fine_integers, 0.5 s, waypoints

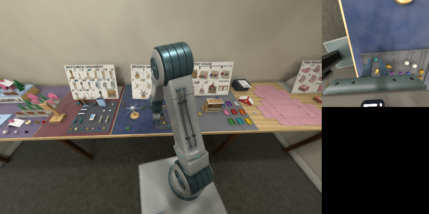R 450 69 47, 1 0 -100, 99 -16 1, 20. Base. Camera 1 134 712, 65 -14 -75, -21 -98 0
44968,6862,4745,23910,20316,109,1959,0,0,0

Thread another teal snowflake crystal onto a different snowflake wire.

45088,6889,2016,23795,20434,68,1958,19,1,0
